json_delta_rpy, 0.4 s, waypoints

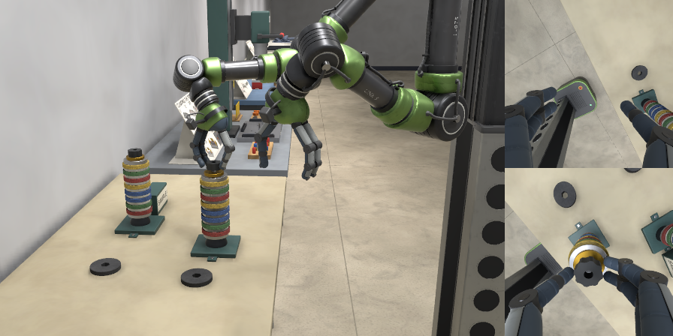R 577 45 244, -1 1 -100, 88 -48 -1, 41, tips 0 -30 145, 12 29 146, -12 28 147. L 381 357 332, 0 -1 -100, 84 -55 0, 90, tips 0 54 145, 12 -53 146, -12 -53 147. Base. Camera 355 1358 631, 9 -95 -29, -100 -9 -1

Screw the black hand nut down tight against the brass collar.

{"right": {"position": {"x": -0.4, "y": -0.4, "z": 0.2}, "grip": 0.26, "thumb": {"thumb_x": 0.0, "thumb_y": 2.0, "thumb_z": 0.0}, "index": {"index_x": 0.0, "index_y": -7.0, "index_z": 1.0}, "middle": {"middle_x": 0.0, "middle_y": -4.8, "middle_z": 0.1}}, "left": {"position": {"x": -0.3, "y": -0.4, "z": 0.4}, "rotation": {"roll": 0.1, "pitch": 0.0, "yaw": 0.0}, "thumb": {"thumb_x": 0.0, "thumb_y": -0.3, "thumb_z": 0.0}, "index": {"index_x": 0.0, "index_y": 0.3, "index_z": 0.0}, "middle": {"middle_x": 0.0, "middle_y": 0.3, "middle_z": 0.0}}, "base": {"forward": 0.5, "left": 0.1, "turn_left": 0.0}}
